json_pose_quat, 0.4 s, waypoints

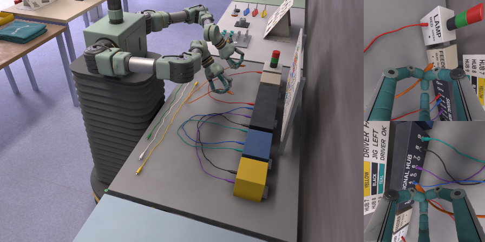R 556 27 132, 66 -13 -74, -69 26 -67, 2, tips 0 -6 130, 10 4 133, -9 4 132. L 562 301 129, 66 17 -73, 67 31 67, 2, tips 0 7 130, 10 -4 133, -9 -4 133. Base. Camera 733 -1167 896, -25 74 -62, 95 32 1
{"right": {"position": [0.556, 0.027, 0.132], "rotation": [0.247, -0.547, 0.754, -0.266], "gripper": 0.002, "thumb": [0.000, -0.006, 0.130], "index": [0.010, 0.004, 0.133], "middle": [-0.009, 0.004, 0.132]}, "left": {"position": [0.562, 0.301, 0.129], "rotation": [0.241, 0.521, 0.772, 0.273], "gripper": 0.002, "thumb": [0.000, 0.007, 0.130], "index": [0.010, -0.004, 0.133], "middle": [-0.009, -0.004, 0.133]}, "base": [0.000, 0.000, 0.000]}

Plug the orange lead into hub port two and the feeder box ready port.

{"right": {"position": [0.613, 0.108, 0.087], "rotation": [0.303, -0.631, 0.670, -0.246], "gripper": 0.000, "thumb": [0.000, -0.003, 0.128], "index": [-0.001, 0.000, 0.124], "middle": [0.002, -0.001, 0.124]}, "left": {"position": [0.617, 0.263, 0.081], "rotation": [0.297, 0.612, 0.688, 0.254], "gripper": 0.000, "thumb": [0.000, 0.002, 0.128], "index": [-0.002, 0.001, 0.124], "middle": [0.003, 0.001, 0.124]}}
